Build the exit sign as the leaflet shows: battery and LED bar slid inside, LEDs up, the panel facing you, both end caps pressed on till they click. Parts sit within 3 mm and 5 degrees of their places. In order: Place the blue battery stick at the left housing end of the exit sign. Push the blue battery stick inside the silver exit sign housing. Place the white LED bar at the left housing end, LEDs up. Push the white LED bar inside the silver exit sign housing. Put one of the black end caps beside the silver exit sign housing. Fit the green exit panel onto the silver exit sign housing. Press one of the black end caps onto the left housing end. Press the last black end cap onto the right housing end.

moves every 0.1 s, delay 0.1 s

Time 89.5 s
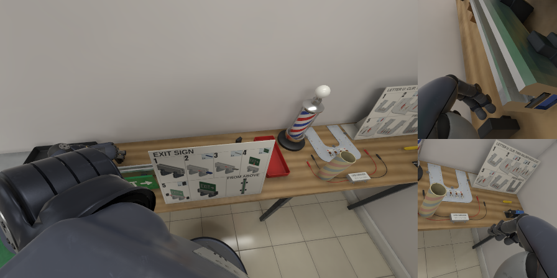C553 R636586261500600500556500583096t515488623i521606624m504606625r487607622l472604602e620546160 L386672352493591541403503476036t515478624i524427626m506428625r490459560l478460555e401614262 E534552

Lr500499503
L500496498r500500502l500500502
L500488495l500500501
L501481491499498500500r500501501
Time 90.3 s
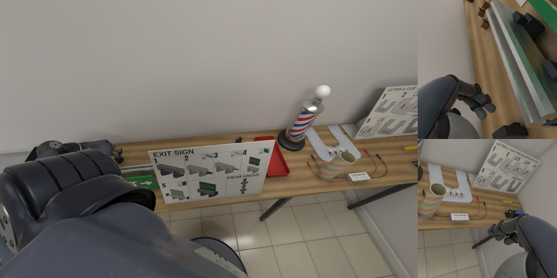C553 R636586261500600500556500583096t515488623i521606624m504606625r487607622l472604602e620546160 L388661346491593537405503468036t515479624i524427626m506428625r490460566l479461560e399612253 E534552

L512479486486475493500
L513481486487474491500i500501500
L512483484487474489500
L511485482488474488500
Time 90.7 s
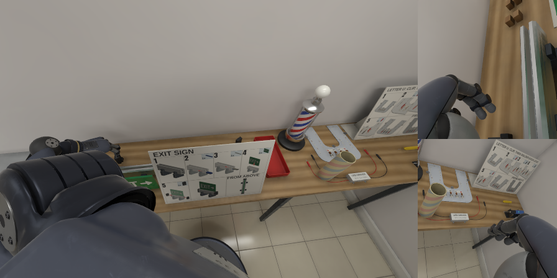C553 R636586261500600500556500583096t515488623i521606624m504606625r487607622l472604602e620546160 L393651339491599514423502436036t515479624i524427626m506428625r490460566l479461560e400611245 E534552

L511487481489474487500
L512489479491474486500t500499500
L511490478493473485500
L512492477494474485500
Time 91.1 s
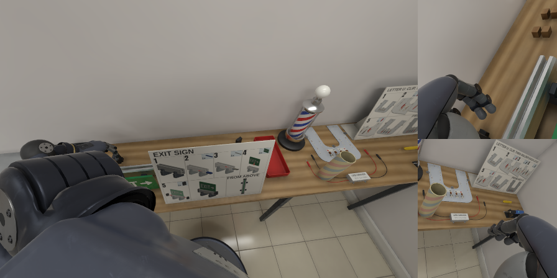C553 R636586261500600500556500583096t515488623i521606624m504606625r487607622l472604602e620546160 L399645330509600497455502411036t515479624i524428626m506428625r490460566l479461560e405611237 E534552

L514494477495475485500e529509476
L514496478496476485500
L512499481498479486500
L509501485499484490500m500501500
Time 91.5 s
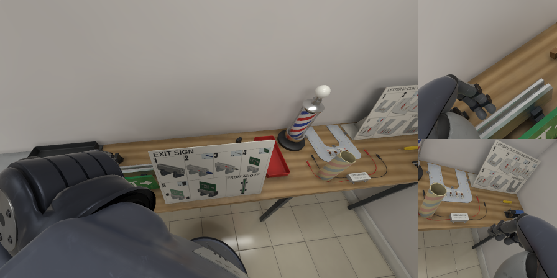C553 R636586261500600500556500583096t515488623i521606624m504606625r487607622l472604602e620546160 L405642320533594498493501400035t515478624i524428626m506428625r490460566l479461560e417615226 E534552

L506501489500489493500e516498485
L503500494500494496500e507495489
Le501497495
L500501500
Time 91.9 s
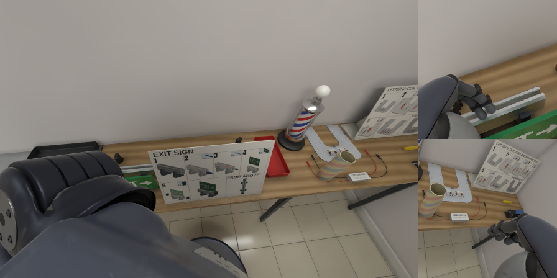C553 R636586261500600500556500583096t515488623i521606624m504606625r487607622l472604602e620546160 L408642315543590505512500401035t515478624i524428626m506429625r490460566l479461560e425615219 E534552

hold
hold
L502504500t500498500i500502500m500501500e500499498
L504510500t500497500i500504500m500503500e500497496
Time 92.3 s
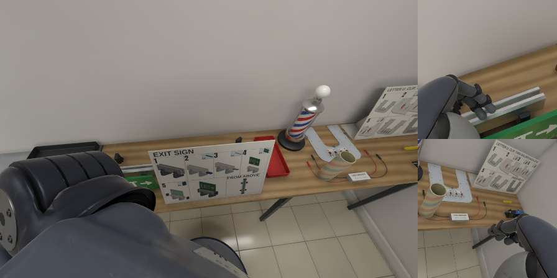C553 R636586261500600500556500583096t515488623i521606624m504606625r487607622l472604602e620546160 L409643315543590505512500401034t515478624i524428626m506429625r490460566l479461560e425614219 E534552

L507517500t500495499i500504499m500503499e500495493
L509521500t500498500m500502500e500493492
L509519501t500496499i500503499m500502499e497492493
L508516501t500501500i500499500m500499500e495492494
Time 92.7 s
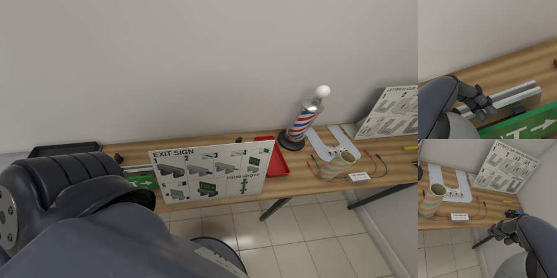C553 R636586261500600500556500583096t515488623i521606624m504606625r487607622l472604602e620546160 L412651315543590505512500401027t515474624i524433625m506432625r490460566l479461560e425612217 E534552

L507513501t500501500i500499500m500500501e495495496
L505509501m500500501e497496498
L502505501e498498499
hold
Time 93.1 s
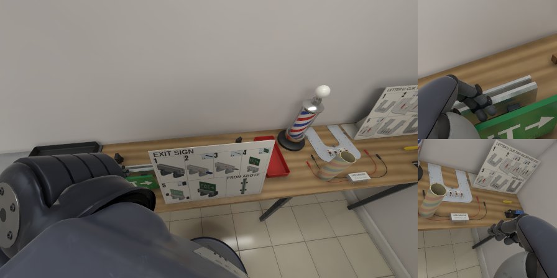C553 R636586261500600500556500583096t515488623i521606624m504606625r487607622l472604602e620546160 L415655316543590505512500401027t515474624i524432625m506432626r490460565l479461559e423610215 E534552

hold
Lt500496500i500504500m500506499
hold
Lt500496500m500505500
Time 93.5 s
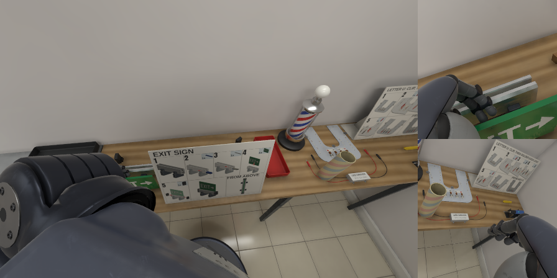C553 R636586261500600500556500583096t515488623i521606624m504606625r487607622l472604602e620546160 L415655316542590505512500401023t515473624i524434625m506435625r490460564l479461559e422609215 E534552

Lt500497500i500504500m500504500
Lt499497500m500504500
Lt499497500i500504500m500505500
Lt500497500i500504500m500504500
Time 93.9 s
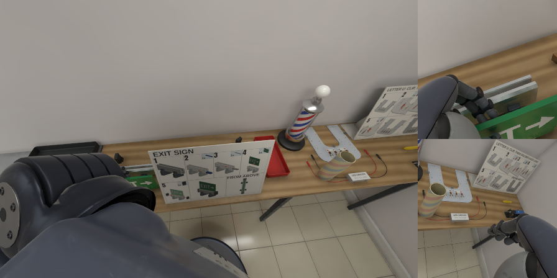C553 R636586261500600500556500583096t515488623i521606624m504606625r487607622l472604602e620546160 L414655316542590505512500401014t515469624i524438625m506441625r490460564l479461559e422609215 E534552

Lt500496500i500504500m500504500
Li500504500m500505500
Lt500501500i500504500
Li500504500m501500500
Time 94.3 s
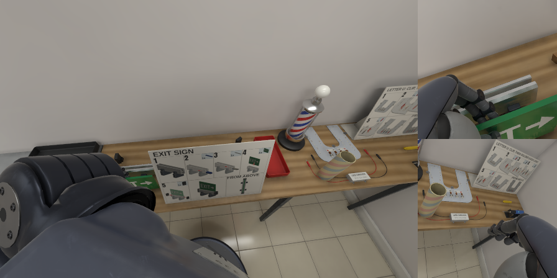C553 R636586261500600500556500583096t515488623i521606624m504606625r487607622l472604602e620546160 L414655316542590505512500401007t515466624i524443625m506446626r490460564l479461559e422609215 E534552

Li500505500m500499499
Li500505500
Lt501493499i499502499m499505499r500500501
Lt501485496i498504497m499508497r500499498l500500497
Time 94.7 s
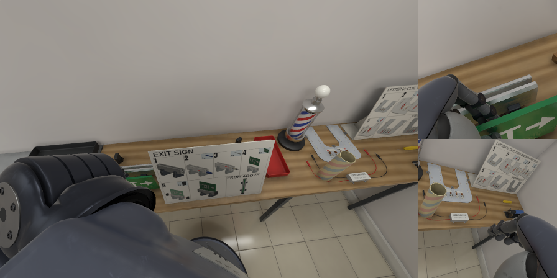C553 R636586261500600500556500583096t515488623i521606624m504606625r487607622l472604602e620546160 L414655316542590505512500401007t515468624i525447626m506445625r490460564l479461559e422609215 E534552

Lt502480493i497506496m499510496r500500497l501500497
Li498507497m500508496r500500497
L500497500m500509496r500500497l501499498e496496499
L499490500500500499500l500500498e491491497
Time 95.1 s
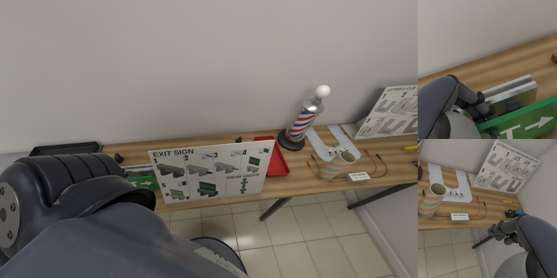C553 R636586261500600500556500583096t515488623i521606624m504606625r487607622l472604602e620546160 L415655315543590505512500401003t515465624i523447625m506447625r490459561l479461556e422609215 E534552

L499481502t501483494i499508497r500500497l500500498
L500475505m499510495r500499497l500500498
L500471507
L498468508l500499498
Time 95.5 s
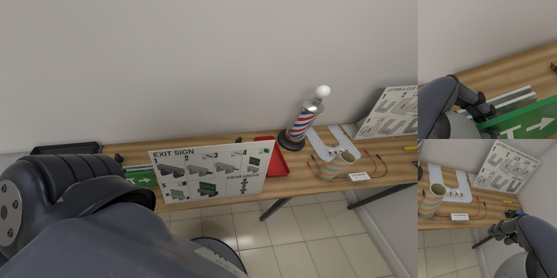C553 R636586261500600500556500583096t515488623i521606624m504606625r487607622l472604602e620546160 L415647317543590505512500401003t515465624i524447625m506447625r491459558l479460554e418606214 E534552

L497467509r499499498l500499498
L496467511
L495469514
L494474516i498507497r500499500l500499499
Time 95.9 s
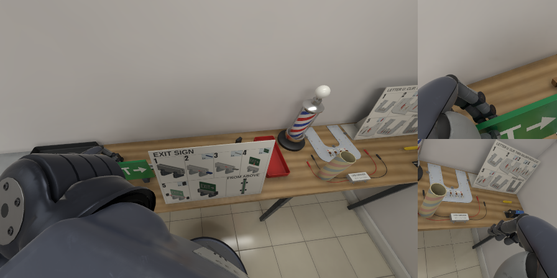C553 R636586261500600500556500583096t515488623i521606624m504606625r487607622l472604602e620546160 L413632321543590505512500401003t515465624i524447625m506447625r490458556l478459552e410603217 E534552

L494483518
L494496518e491507519
L495505514e500513516
L497510507
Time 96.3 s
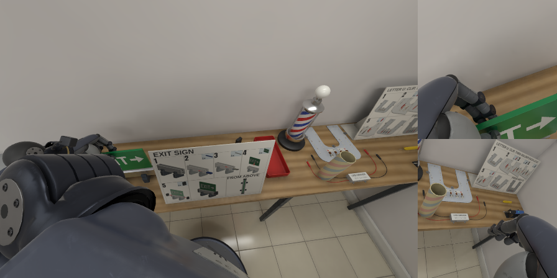C553 R636586261500600500556500583096t515488623i521606624m504606625r487607622l472604602e620546160 L411627329544590505512500401003t515465624i524447625m506447625r490457556l478458551e403602225 E534552

L499509502
hold
L500500499
hold
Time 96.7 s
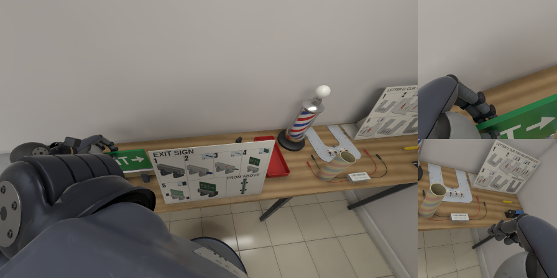C553 R636586261500600500556500583096t515488623i521606624m504606625r487607622l472604602e620546160 L410630330544590505512500401003t515465624i524447625m506447625r490457556l478458551e404605227 E534552

hold
L500499501502500502500m499511494
L500500503503500503500
L500501503503500502500
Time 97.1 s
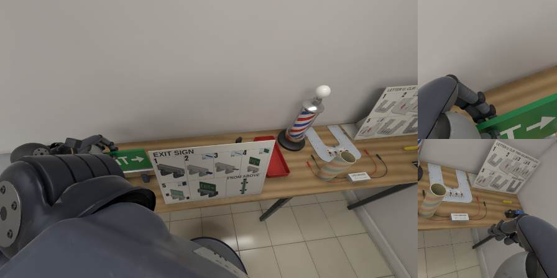C553 R636586261500600500556500583096t515488623i521606624m504606625r487607622l472604602e620546160 L410631330542591507512502401003t515465624i524447625m505447625r490457556l478458551e405605227 E534552

L500502501
hold
L499500500
hold
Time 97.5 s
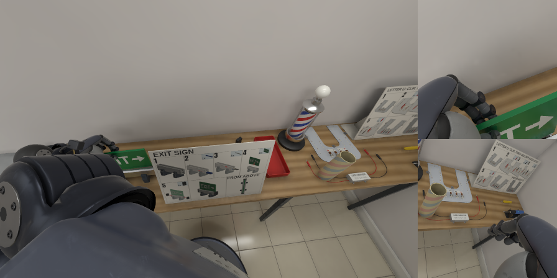C553 R636586261500600500556500583096t515488623i521606624m504606625r487607622l472604602e620546160 L410631331541591508512504401003t515465624i524447625m505448625r490457556l478458551e406606226 E534552

hold
L501499500
L502499501501502501500
L503499501501504501500t500483494i498506498
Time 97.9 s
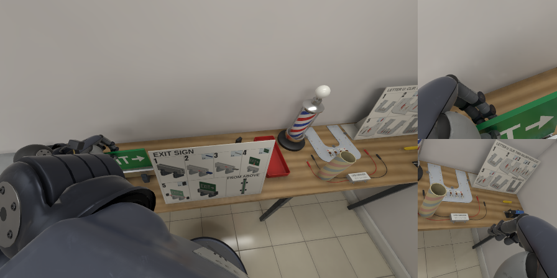C553 R636586261500600500556500583096t515488623i521606624m504606625r487607622l472604602e620546160 L410632331541591508511504401003t515465624i524447625m505448625r490457556l478458551e406606227 E534552

L502501501
L501503500
L500504499
L500504499
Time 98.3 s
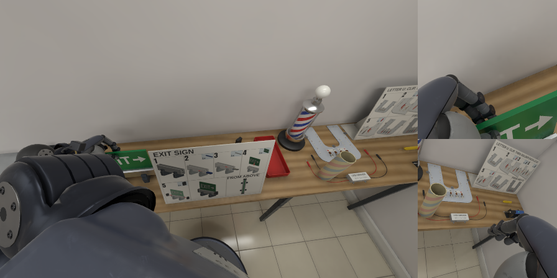C553 R636586261500600500556500583096t515488623i521606624m504606625r487607622l472604602e620546160 L411633332540591508508505400003t515465624i523446625m505448625r490457556l478458551e405606227 E534552

L500504499
L500504500
L499504500500500499500
L498503499
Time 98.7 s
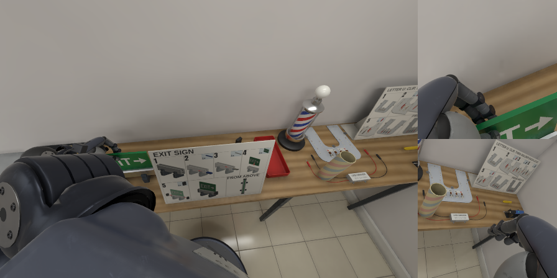C553 R636586261500600500556500583096t515488623i521606624m504606625r487607622l472604602e620546160 L411635332540591508508505400003t514465624i523446625m505448625r490457556l478458551e406607227 E534552

L498503499500500499500
L499504500t499483494
L500504500
L500503500
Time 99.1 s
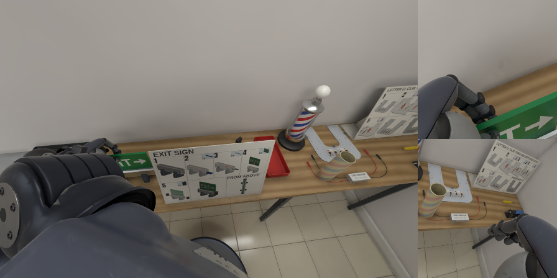C553 R636586261500600500556500583096t515488623i521606624m504606625r487607622l472604602e620546160 L410637331542591508508505400003t514465624i523446625m505448625r490457556l478458551e407608227 E534552

L500502500
hold
L500500500
hold
hold
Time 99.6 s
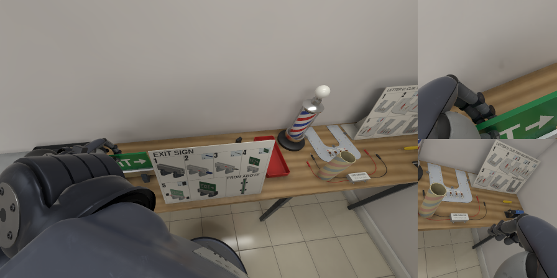C553 R636586261500600500556500583096t515488623i521606624m504606625r487607622l472604602e620546160 L410637332542591508508505400003t514465624i523446625m505448625r490457556l478458551e407608227 E534552

L500500500
hold
Lt499483494m501511493
Lt499491498i500503499m500506497
Lt499500500i500499500m499500500
Lt500501500i500498500m498498500
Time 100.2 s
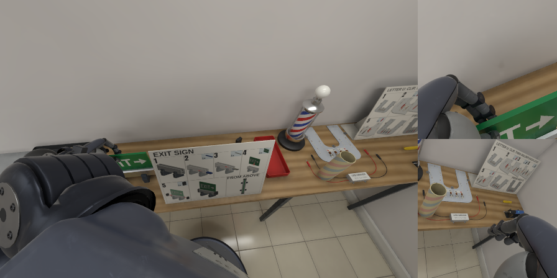C553 R636586261500600500556500583096t515488623i521606624m504606625r487607622l472604602e620546160 L410637332542591508508505400003t514465624i523447625m507448625r490457556l478458551e407608227 E534552

L500501500t500502499i500497500m499497500
Lt500503500i500496500m499496500
Lt500508500i500490500m499490500r500501502l500501501
Lt501510500i500487500m501486500r500500504l501503503
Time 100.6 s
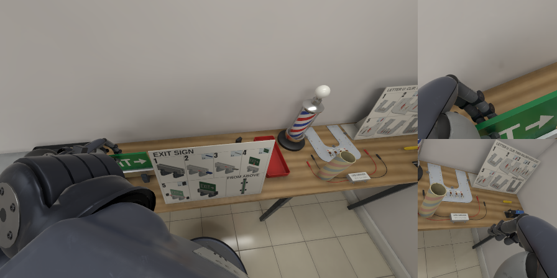C553 R636586261500600500556500583096t515488623i521606624m504606625r487607622l472604602e620546160 L410637332542591508508505400009t514468624i523443625m504444625r490457556l478458551e407608227 E534552

Lt501507500i500489500m502488500r500501504l501502505
Lr500503504
Lr500502504l500500502
Lr500501505l500500502
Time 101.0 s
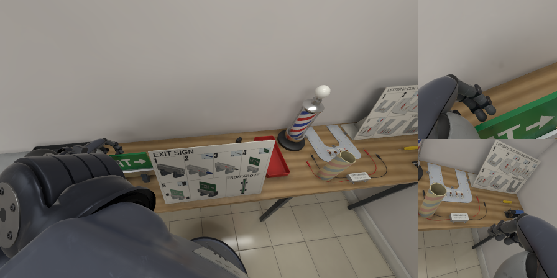C553 R636586261500600500556500583096t515488623i521606624m504606625r487607622l472604602e620546160 L410637332542591508508505400031t515477624i523430625m506430625r490459561l479461555e407608227 E534552

hold
L498496500i501500500l500500502
L495489500r500500502
L492482501500500499500l500500502
